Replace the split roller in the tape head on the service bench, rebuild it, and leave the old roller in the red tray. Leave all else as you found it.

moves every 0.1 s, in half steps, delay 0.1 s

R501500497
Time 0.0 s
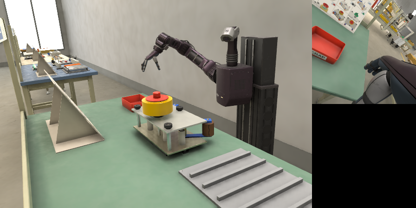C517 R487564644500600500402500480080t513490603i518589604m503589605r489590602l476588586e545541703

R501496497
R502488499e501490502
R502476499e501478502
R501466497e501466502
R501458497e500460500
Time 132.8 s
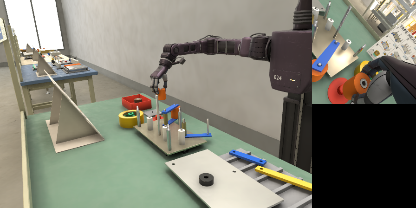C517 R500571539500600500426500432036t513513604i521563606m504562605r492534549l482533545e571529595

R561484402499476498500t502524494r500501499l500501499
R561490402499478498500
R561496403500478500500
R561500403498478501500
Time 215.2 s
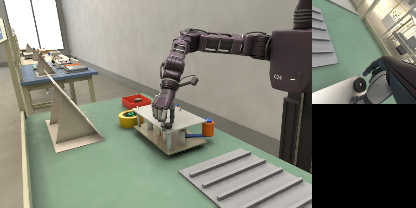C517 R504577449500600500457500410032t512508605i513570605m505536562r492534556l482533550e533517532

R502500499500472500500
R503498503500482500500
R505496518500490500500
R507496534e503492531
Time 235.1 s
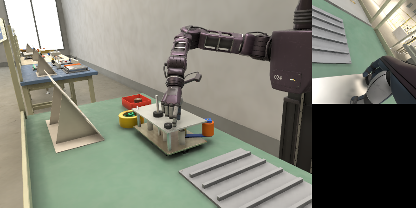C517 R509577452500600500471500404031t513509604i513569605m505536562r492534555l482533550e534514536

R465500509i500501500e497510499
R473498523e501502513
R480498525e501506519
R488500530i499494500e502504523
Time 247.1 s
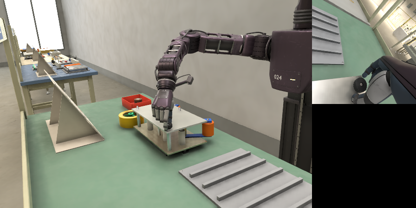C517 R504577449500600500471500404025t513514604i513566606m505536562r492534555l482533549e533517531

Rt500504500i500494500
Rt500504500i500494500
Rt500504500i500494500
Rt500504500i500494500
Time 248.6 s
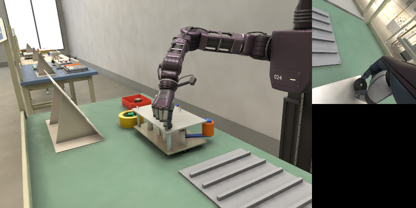C517 R504578449500600500457500410011t510522604i513555605m506537556r492534551l482533546e534513530

R501498502500516500500
R501498502500514500500t511533485i506467483m500500498r500501498l500501498e500500500
R501498502502514499500
R501498502502514499500e499506503
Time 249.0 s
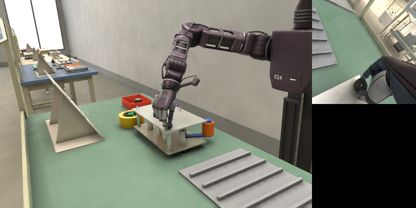C517 R504578449500600500446500416011t507522604i514554605m506537554r492534549l482534544e535510529

R503498501500498500500t513534485m500501499r500501499e501498502
Re501498502
hold
hold
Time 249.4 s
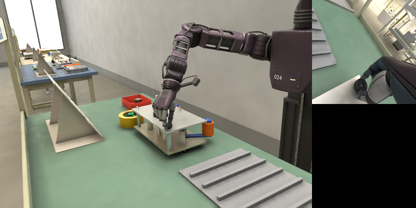C517 R504578449501600500445500416011t508522604i514554605m506537553r492535548l482535543e535510529

Rt514534484i506468483
Rt511527490i503475489
Rt504510498i501491497
R502496499t499499500i499501500
R504496499t499497500i499503500
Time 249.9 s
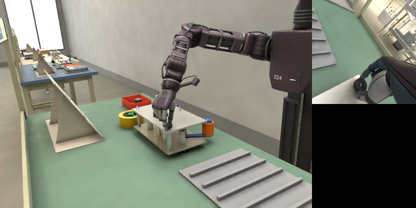C517 R504577449501600500445500416012t508522604i515556606m506538553r492536547l482535543e535510529

R502492499t500495500i499504500
R503478501t503485500i499515500m500499504r500500501l500500502
R505464507500502500500t504488500m500499506r500499505l500499503
R515458533500504500500t504493500i499508499m500499506r500500504l500498505
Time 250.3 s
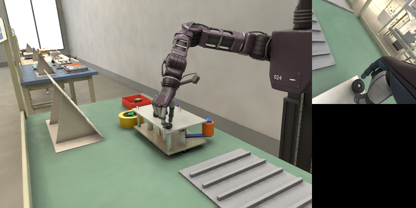C517 R504573450501600500444500417030t510509604i513569606m506537557r492535549l482534544e535509530

R526462563500506500500m500500505r500499502l500499503
R532476588500508500500r500498503l500500503
R535488602500508500500m500500502r500498503e522502607
R537494606500508500500r500500503e528516611
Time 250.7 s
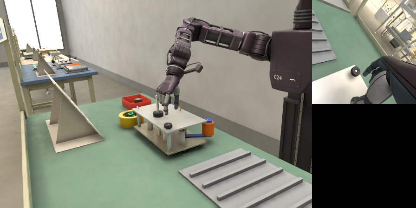C517 R510568466500600499440500420032t512508604i513570605m506536561r492533554l482533548e539506548

R537496608502508499500l501499502
R536500608502508499500m500500501
R529504609502508499500r500500501e551550611
R524508611502508499500
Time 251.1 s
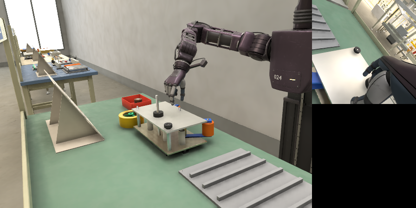C517 R516568489500600499436499424032t512508604i513570605m506536562r492534555l482532550e548513572

R518512613502508499500
R513516611502508499500
R508520610502510499500
R501524609502510499500
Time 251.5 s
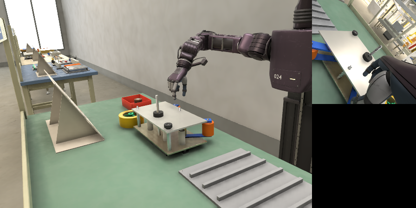C517 R519571512500600499431499428032t512508604i513570605m506536563r492534556l482532550e564525590

R495528609502508499500e584564551
R491532609502508499500e580560542
R487534606502508499500e572552530
R487534604502508499500e564546520
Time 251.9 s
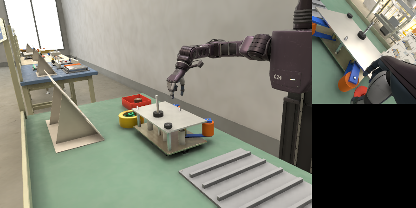C517 R517577535500600499426499432032t512508604i513570605m506536563r492534556l482532550e581537599

R488536601502508499500
R487548589502508499500
R491562570503508501500
R495562543503508501500
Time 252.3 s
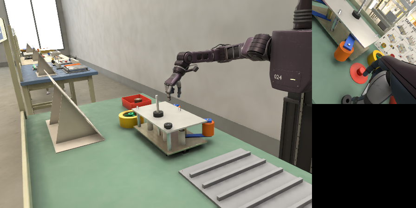C517 R515585553500600499423500436032t512508604i513570605m506536563r492534556l482532550e589542601

R498548516
R498526501500502500500e502508499
hold
R501500497
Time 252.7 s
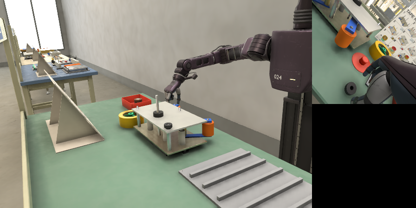C517 R514594557500600500421500438032t512508604i513570605m506536563r492534556l482532550e591544601

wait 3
R499500498
R499500496
R499500496
hold
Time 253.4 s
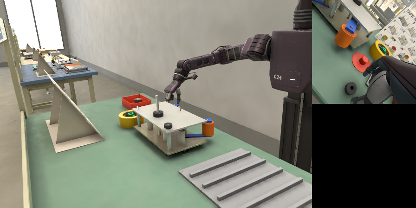C517 R514594556500600500421500438032t512508604i513570605m506536563r492534556l482532550e591544601

hold
R499510498e496490501
R499524498e492482501
R501534497e487476501
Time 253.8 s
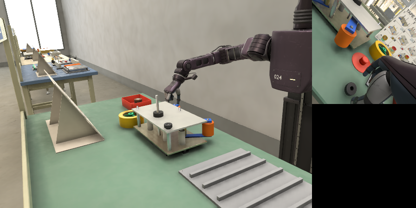C517 R514596556500600500421500438032t512508604i513570605m506536563r492534556l482532550e590542602

R501536497e485476499
R501532497e487484499
R501526497e489488498
R501516497
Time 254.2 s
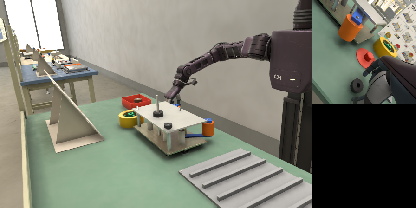C517 R514603556500600500421500438032t512508604i513570605m506536563r492534556l482532550e587538601

hold
hold
hold
Rt501506500i500495500
hold
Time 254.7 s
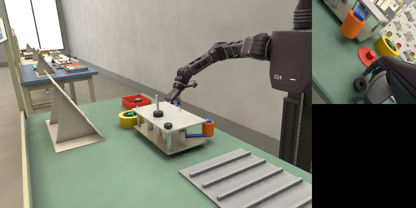C517 R514604556500600500421500438031t512509604i513569605m506536563r492534556l482532550e587538601

Ri500495500
Rt500504500i500496500
Rt500504500i500496500
Rt500504500i500496500
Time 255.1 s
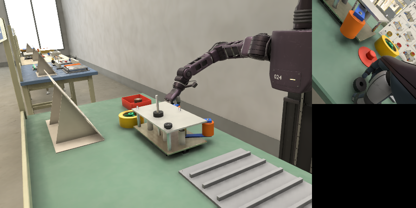C517 R514604556500600500421500438022t513515604i513563605m506536563r492534556l482532550e587538601

Rt500504500i500496500
Rt500504500
Rt500504500i500496500
Rt500504500
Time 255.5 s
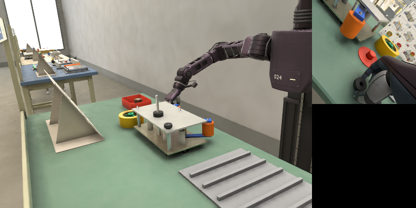C517 R514604556500600500421500438014t513520604i513558605m506536563r492534556l482532550e587538601

Rt500504500i500497500
Rt500503500
Rt501507498i501493498m500500498r500500498l500500498
Rt501512497i502488497m500500497
R499492498r500500497l501500498
